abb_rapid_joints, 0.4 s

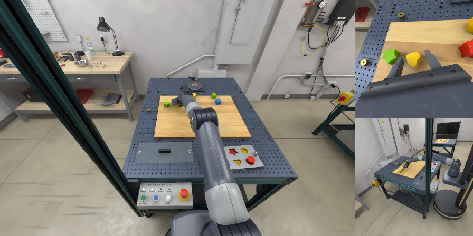R joints -9 78 26 20 32 154, 874 163 60, 67 28 -68, 38 -92 0, 59. Torso joints 480. Base. Head 0 43. Camera 25 154 691, 73 0 -68, 0 -100 0
MoveAbsJ [-8.5,77.9,25.5,19.8,31.9,153.7], vmax, fine, tool0;
g_MoveTo 59.1;
Set_torso [480.0];
Set_base [0.0,0.0,0.0];
Set_head [0.1,42.9];

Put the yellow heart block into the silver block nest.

MoveAbsJ [-8.7,78.8,24.2,19.5,32.1,154.0], vmax, fine, tool0;
Set_base [0.1,0.0,0.0];
